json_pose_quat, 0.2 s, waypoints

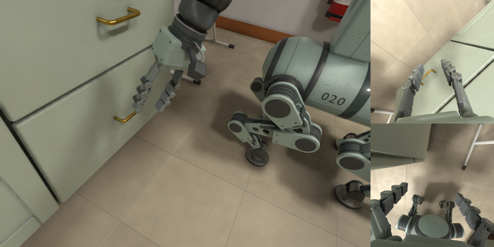R 551 73 345, 0 0 -100, 0 -100 0, 116. L 454 484 245, 31 24 -92, 40 85 35, 48. Camera 236 795 545, 28 -67 -68, -88 -47 10
{"right": {"position": [0.551, 0.073, 0.345], "rotation": [0.000, 1.000, 0.000, 0.000], "gripper": 0.116}, "left": {"position": [0.454, 0.484, 0.245], "rotation": [0.123, 0.230, 0.953, 0.155], "gripper": 0.048}}

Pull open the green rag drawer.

{"left": {"position": [0.455, 0.472, 0.230], "rotation": [0.166, 0.311, 0.913, 0.206], "gripper": 0.032}}
